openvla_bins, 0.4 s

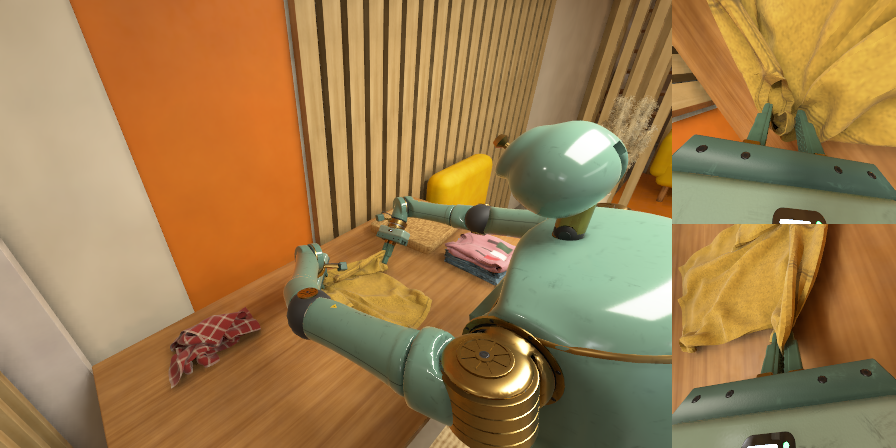R 173 130 1126, -37 92 -9, -64 -18 75, 4. L -45 190 1047, 15 45 88, -25 88 -41, 32. Base. Camera 1477, -6 -87 -50

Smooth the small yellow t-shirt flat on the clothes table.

128 128 128 128 128 128 6 126 122 117 128 129 128 82 128 128 128
